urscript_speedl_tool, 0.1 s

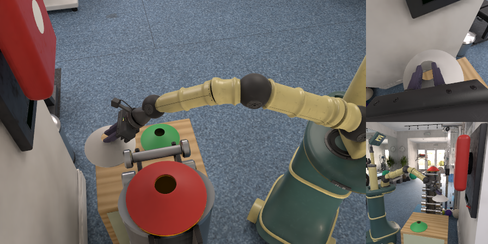R -264 887 690, -77 64 -3, -4 0 100, 24. Camera 1840, 0 76 65, 100 0 0

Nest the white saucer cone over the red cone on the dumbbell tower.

speedl(in_tool([0.145, 0.006, -0.174, 0.28, 0.00, -0.23]), a=5)
rq_move(185)
